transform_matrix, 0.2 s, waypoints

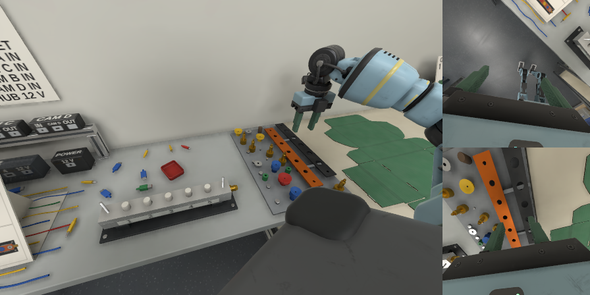R 389 -588 117, -2 1 -100, -46 -89 0, 50. L 399 290 291, 0 0 -100, 0 -100 0, 110. Base. Head -40 40. Camera 189 -54 441, 59 -49 -64, -64 -77 0
right matrix: 0.890 -0.455 -0.018 0.389 -0.455 -0.890 0.010 -0.588 -0.020 0.000 -1.000 0.117; gripper: 0.050
left matrix: 1.000 0.002 0.001 0.399 0.002 -1.000 -0.001 0.290 0.001 0.001 -1.000 0.291; gripper: 0.110
base: 0.000 0.000 0.000
head: -0.696 0.698

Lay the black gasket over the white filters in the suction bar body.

right matrix: 0.911 -0.413 -0.002 0.387 -0.413 -0.911 -0.004 -0.615 -0.001 0.004 -1.000 0.083
left matrix: 1.000 0.002 0.000 0.399 0.002 -1.000 -0.001 0.290 0.000 0.001 -1.000 0.291
